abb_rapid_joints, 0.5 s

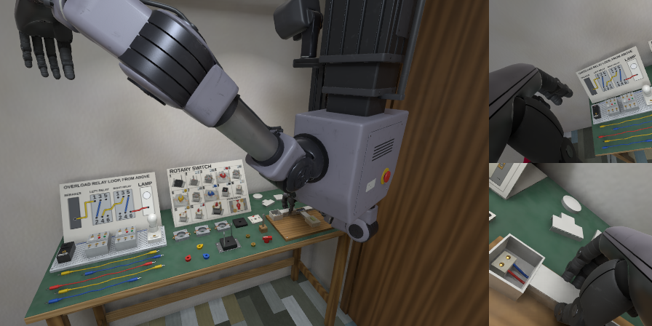R joints -12 -3 114 -14 -65 20, 408 -288 49, 2 1 -100, 94 -33 1, 24, tips 14 27 124, 22 66 125, 5 66 125, -12 42 56, -28 39 51. L joints 12 129 59 -45 86 156, 371 564 739, 0 0 -100, -100 0 0, 96, tips 15 12 123, 26 -105 124, 5 -106 125, -16 -106 122, -40 -102 103. Torso joints 697. Base. Camera -294 642 746, 70 -62 -35, -66 -75 1
T_ROB_R: MoveAbsJ [-12.4,-3.3,114.0,-14.4,-65.4,19.8], vmax, fine, tool0;
T_ROB_R: g_MoveTo 24.1;
T_ROB_R: Set_thumb [14.3,27.2,124.2];
T_ROB_R: Set_index [22.2,66.3,125.5];
T_ROB_R: Set_middle [5.0,66.3,125.0];
T_ROB_R: Set_ring [-11.7,42.0,56.0];
T_ROB_R: Set_little [-27.6,39.4,51.2];
T_ROB_L: MoveAbsJ [11.8,128.5,59.1,-45.2,85.6,156.2], vmax, fine, tool0;
T_ROB_L: g_MoveTo 96.0;
T_ROB_L: Set_thumb [15.0,12.0,123.1];
T_ROB_L: Set_index [25.9,-105.4,124.4];
T_ROB_L: Set_middle [5.0,-106.2,125.3];
T_ROB_L: Set_ring [-16.1,-106.3,121.7];
T_ROB_L: Set_little [-39.7,-102.0,103.2];
Set_torso [697.3];
Set_base [0.0,0.0,0.0];

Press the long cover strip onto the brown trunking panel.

T_ROB_R: MoveAbsJ [-12.5,-3.2,113.5,-14.4,-64.8,20.0], vmax, fine, tool0;
T_ROB_R: g_MoveTo 9.2;
T_ROB_R: Set_thumb [17.8,54.6,114.7];
T_ROB_R: Set_index [21.2,51.6,121.1];
T_ROB_R: Set_middle [5.0,52.5,119.1];
T_ROB_R: Set_ring [-11.6,42.0,55.9];
T_ROB_R: Set_little [-27.3,39.5,51.2];
